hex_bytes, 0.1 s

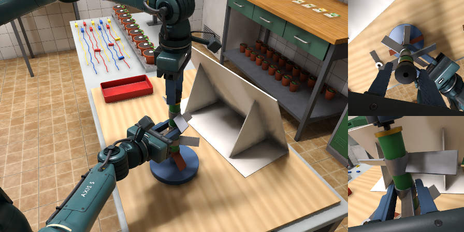R 1 486 548, 62 17 76, 78 0 -63, 33. L 3 379 551, 0 100 0, -31 0 -95, 46. Camera 656, 0 63 77, 100 0 0

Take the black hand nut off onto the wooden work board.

800800800800800800FFF800800800801800A8795D
